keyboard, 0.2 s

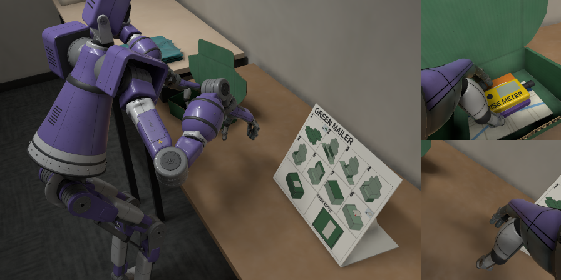R 33 885 1296, -15 99 0, 93 14 35, 76, tips 15 1 124, 21 92 126, 4 92 125, -13 93 121. L -114 989 1675, 26 93 -26, -81 6 -59, 66, tips 15 -5 125, 21 -87 126, 4 -86 125, -12 -87 122. Base. Camera 1818, -4 57 82, 100 7 0

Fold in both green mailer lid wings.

R> x1 L> thumb 0 -1 0
